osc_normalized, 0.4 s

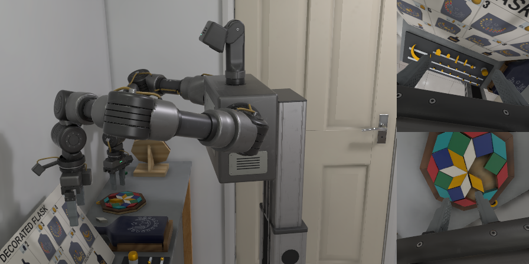R 479 -325 73, 0 0 -100, 57 82 0, 43. L 531 292 270, 0 0 -100, 0 -100 0, 110. Base. Camera 309 1408 814, -9 -95 -29, -99 10 -3

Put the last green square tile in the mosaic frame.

[-0.003, -0.198, 0.047, 0.001, -0.004, -0.418, 0.22, 0.000, 0.000, 0.000, 0.000, 0.000, 0.000, -1.00, 0.000, 0.000, 0.000]
